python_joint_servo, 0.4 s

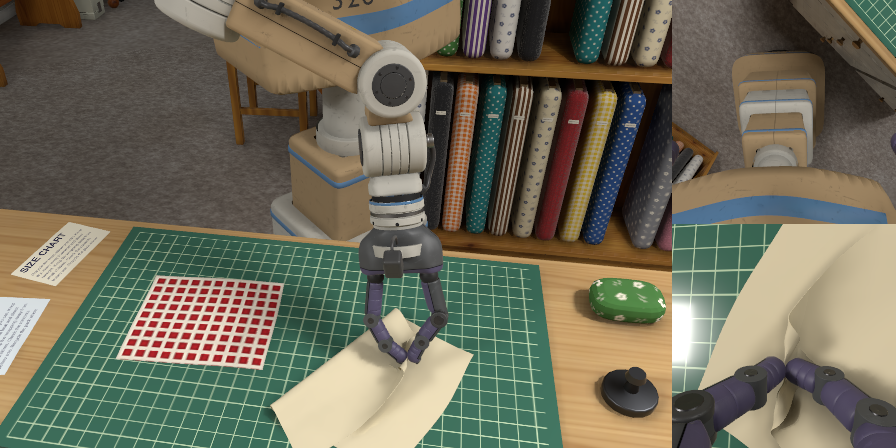R joints 104 26 -125 83 -58 -12 -75, 545 -318 35, 40 -19 -90, -70 -70 -17, 0, tips 0 -7 147, 0 8 147. L joints 162 -19 -117 72 -51 78 -76, 282 -38 358, 0 0 -100, 0 -100 0, 126, tips 0 75 146, 0 -74 147. Torso joints 524. Camera 899 -666 598, -65 46 -61, 58 81 -1
right.servo_j([1.807, 0.453, -2.185, 1.454, -1.016, -0.204, -1.314])
right.gripper.move(0.000)
right.move_thumb(0.000, -0.007, 0.147)
right.move_index(0.000, 0.008, 0.147)
left.servo_j([2.823, -0.333, -2.036, 1.253, -0.898, 1.369, -1.333])
left.gripper.move(0.126)
left.move_thumb(0.000, 0.075, 0.146)
left.move_index(0.000, -0.074, 0.147)
torso.move(0.524)

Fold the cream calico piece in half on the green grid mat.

right.servo_j([1.765, 0.380, -2.168, 1.422, -1.022, -0.280, -1.489])
right.move_thumb(0.000, 0.002, 0.143)
right.move_index(0.000, -0.003, 0.142)
left.servo_j([2.820, -0.334, -2.033, 1.255, -0.899, 1.365, -1.331])
torso.move(0.525)
